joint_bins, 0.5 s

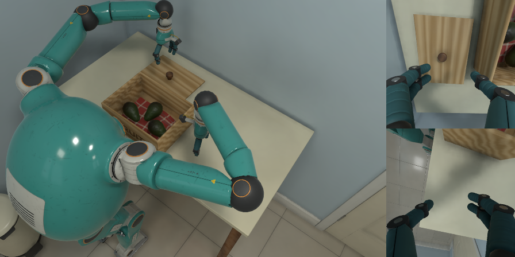R joints 99 107 -60 141 113 -88 40, 313 -295 192, 1 0 -100, 94 33 1, 65, tips 0 -42 145, 12 41 146, -12 41 146. L joints 117 45 -80 68 -78 92 -132, 596 105 180, 0 0 -100, -100 3 0, 76, tips 0 47 146, 12 -46 147, -12 -46 147. Torso joints 423. Base. Camera -207 -582 1135, 48 30 -82, 60 -80 6

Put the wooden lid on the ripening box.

128 128 128 128 128 128 128 133 128 128 128 128 128 128 128 128 128 122 110 125 88 123 123 107 155 128 128 128 128 128 128 128 128 128 128 128 128 128
